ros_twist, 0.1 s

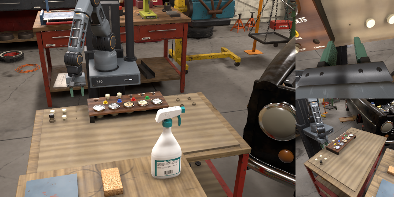R 386 -168 120, 1 0 -100, 5 -100 0, 42. Base. Camera 1925 -62 845, -88 15 -45, 17 98 0

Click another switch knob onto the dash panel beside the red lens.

twist: {linear: {x: 0.013, y: -0.214, z: -0.075}, angular: {x: 0.00, y: 0.00, z: 0.00}}
gripper: {position: 0.042}
cmd_vel: {linear: {x: 0.000, y: 0.000}, angular: {z: 0.00}}
